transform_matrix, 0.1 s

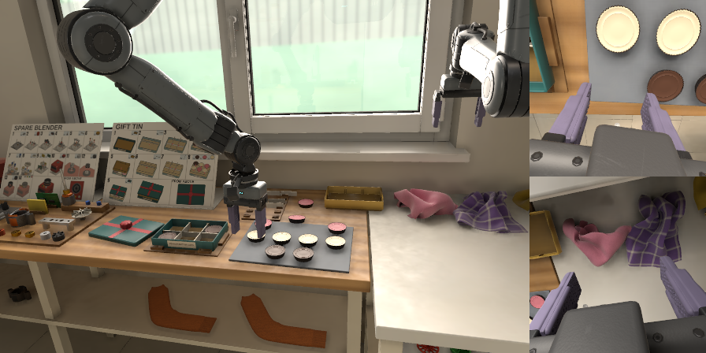R 361 -262 274, 17 0 -98, 0 -100 0, 94. L 72 254 70, 0 0 -100, -18 -98 0, 60. Base. Camera -700 4 488, 91 24 -33, 23 -97 -6
right matrix: 0.985 0.003 0.175 0.361 0.004 -1.000 -0.003 -0.262 0.175 0.004 -0.985 0.274; gripper: 0.094
left matrix: 0.984 -0.176 0.000 0.072 -0.176 -0.984 0.001 0.254 -0.001 -0.001 -1.000 0.070; gripper: 0.060
base: 0.000 0.000 0.000

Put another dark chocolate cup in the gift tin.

right matrix: 0.985 0.003 0.174 0.361 0.004 -1.000 -0.003 -0.262 0.174 0.003 -0.985 0.274
left matrix: 0.999 -0.046 -0.001 0.065 -0.046 -0.999 0.001 0.202 -0.001 -0.001 -1.000 0.067
